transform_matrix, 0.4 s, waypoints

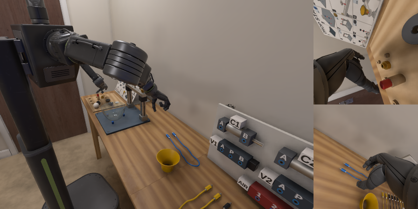R 393 -375 216, 0 0 -100, 88 -48 0, 41, tips 13 12 105, 20 66 105, 5 66 105, -8 33 55, -18 33 50. L 478 426 71, -12 70 -71, -99 -17 0, 60, tips 13 10 103, 13 -89 104, 5 -36 64, -8 -34 55, -18 -33 50. Base. Camera -139 -853 590, 65 62 -44, 69 -72 2
right matrix: 0.476 0.880 0.003 0.393 0.880 -0.476 0.002 -0.375 0.003 0.002 -1.000 0.216; gripper: 0.041; thumb: 0.013 0.012 0.105; index: 0.020 0.066 0.105; middle: 0.005 0.066 0.105; ring: -0.008 0.033 0.055; little: -0.018 0.033 0.050
left matrix: 0.120 -0.986 -0.118 0.478 -0.695 -0.168 0.699 0.426 -0.709 -0.002 -0.706 0.071; gripper: 0.060; thumb: 0.013 0.010 0.103; index: 0.013 -0.089 0.104; middle: 0.005 -0.036 0.064; ring: -0.008 -0.034 0.055; little: -0.018 -0.033 0.050
base: 0.000 0.000 0.000

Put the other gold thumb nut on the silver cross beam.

right matrix: 0.476 0.880 0.003 0.392 0.880 -0.476 0.002 -0.375 0.004 0.002 -1.000 0.217; thumb: 0.013 0.013 0.105; ring: -0.008 0.033 0.054; little: -0.018 0.033 0.049
left matrix: 0.120 -0.986 -0.118 0.479 -0.695 -0.168 0.699 0.426 -0.709 -0.002 -0.706 0.072; gripper: 0.035; thumb: 0.013 -0.009 0.104; index: 0.013 -0.074 0.105; middle: 0.005 -0.037 0.062
